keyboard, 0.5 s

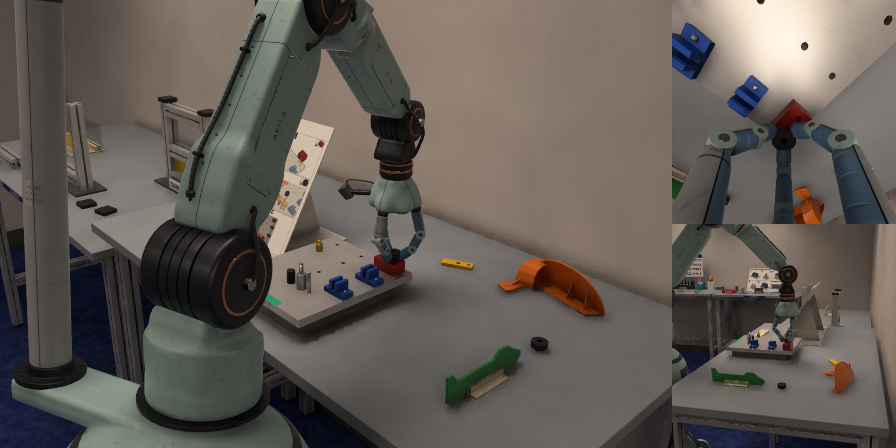R 111 525 1141, 1 100 -1, 61 0 79, 20, tips 0 -18 145, 16 8 145, -16 9 145. Base. Camera 612, 0 38 92, 100 -1 0

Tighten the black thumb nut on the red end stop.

> e57 x15
